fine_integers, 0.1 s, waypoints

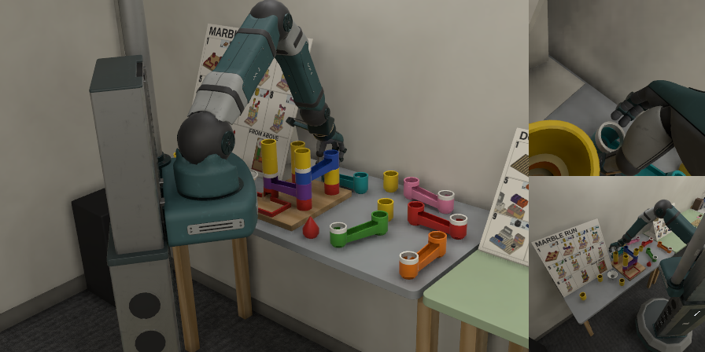R 431 507 56, -11 13 -99, 78 63 0, 53, tips 16 13 125, 21 81 125, 4 81 125. Base. Camera -5 -1346 855, 12 91 -40, 99 -16 -6
43106,50685,5566,-12915,-26888,-1080,5305,1564,1260,12459,2141,8067,12525,427,8063,12535,0,0,0

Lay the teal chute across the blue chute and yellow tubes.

43136,50735,5022,-12927,-26898,-1115,4162,1563,2213,12360,2090,7323,12475,428,7534,12486,58,2,3
